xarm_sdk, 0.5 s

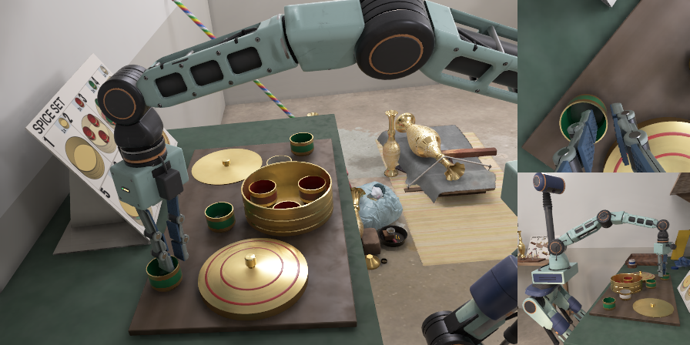R 693 -15 58, 0 0 -100, -67 -74 0, 21. Camera 529 645 567, 0 -87 -50, -99 7 -12
arm.set_servo_cartesian([693.1, -15.1, 57.7, -180.0, 0.1, -42.1])
arm.set_gripper_position(128)

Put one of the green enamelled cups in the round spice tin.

arm.set_servo_cartesian([692.8, -15.5, 53.6, -179.5, -0.1, -42.1])
arm.set_gripper_position(0)
